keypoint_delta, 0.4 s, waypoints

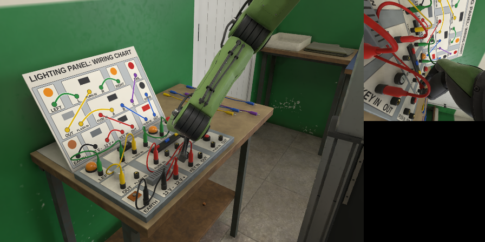R 30 437 742, 47 65 59, -76 -4 65, 0, tips 13 36 124, 16 58 126, 6 45 63, -10 43 56. Camera 1332, 0 47 88, 100 -1 0

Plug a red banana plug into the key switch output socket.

R502465483491501509480502511t503515495i502485495m500500500r500500500
